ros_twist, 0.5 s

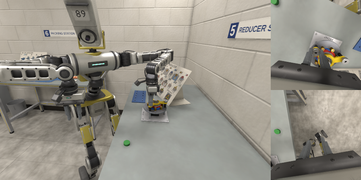R 300 -200 148, 0 0 -100, -44 -90 0, 34. L 352 211 118, 0 0 -100, -83 56 0, 24. Base. Camera 866 -265 485, -76 54 -38, 58 82 1

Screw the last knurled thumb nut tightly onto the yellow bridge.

right_twist: {linear: {x: 0.000, y: 0.000, z: 0.000}, angular: {x: 0.00, y: 0.00, z: 0.00}}
right_gripper: {position: 0.034}
left_twist: {linear: {x: -0.001, y: 0.001, z: -0.001}, angular: {x: 0.00, y: 0.00, z: -2.25}}
left_gripper: {position: 0.010}
cmd_vel: {linear: {x: 0.000, y: 0.000}, angular: {z: 0.000}}
